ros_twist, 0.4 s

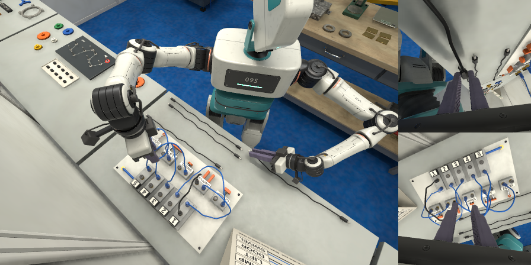R 529 -272 1215, -5 7 -100, -86 -51 0, 27. L 317 86 908, -33 -75 -58, 81 -53 23, 16. Base. Camera 737 -93 1767, -48 -9 -87, -19 98 0

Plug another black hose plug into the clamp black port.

right_twist: {linear: {x: 0.000, y: 0.000, z: 0.000}, angular: {x: 0.00, y: 0.00, z: 0.00}}
right_gripper: {position: 0.027}
left_twist: {linear: {x: 0.020, y: -0.129, z: 0.096}, angular: {x: -0.29, y: -0.56, z: -0.26}}
left_gripper: {position: 0.000}
cmd_vel: {linear: {x: 0.000, y: 0.000}, angular: {z: 0.000}}
